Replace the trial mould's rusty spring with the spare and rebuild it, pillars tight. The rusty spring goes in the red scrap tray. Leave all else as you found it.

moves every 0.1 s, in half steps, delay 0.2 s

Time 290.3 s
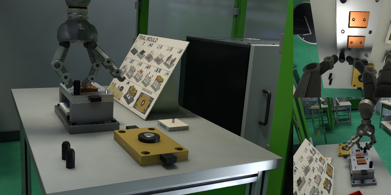C513 R451551503500600499582500557024t500476676i530625657m500522678r470624657e389405498

R498500501500392500500
R500500500500392500500
R502500499500392500500
R500500500501394502500
R500500500501394502500
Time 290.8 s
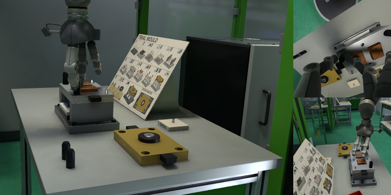C513 R451551503500600500491500600024t500476676i530625657m500522678r470625657e389406490

R500500500500392500500e501508461
R500500500500392500500
R499500498502392499500
R500500500502392499500
R500500500500400500500
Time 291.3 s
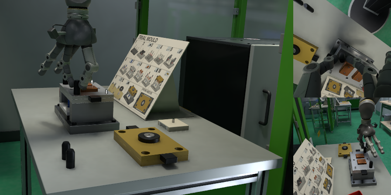C513 R451551503500600500405500532024t500476676i530625657m500522678r470625657e389408479

R500500500500440500500
R501500502500482500500
R501500502500498500500
hold
hold
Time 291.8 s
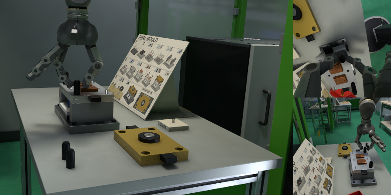C513 R451551503500600500400500494024t500476676i530625657m500522678r470625657e390409475

Rt500504500m500496500
R498500501500502500500t500505500m500495500
Rm500495500
R500500500500504500500t500505500m500500499
R500500500500516500500t500505498i500499501m500490496r500499501
R500500500500534500500t500516493i500494505m500473488r500494505
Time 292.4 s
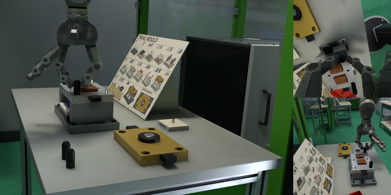C513 R451551503500600500400500498017t500480676i530625657m500520678r470625657e390409475

R500500500500566500500t500526486i500493506m500458476r500493506
R500500500500594500500t500529485i500492506m500455473r500492506
R500498500500608500500t500529485i500492506r500492506
R500498500500612500500i500492506r500492506
R500498500500612500500i500492505r500492505
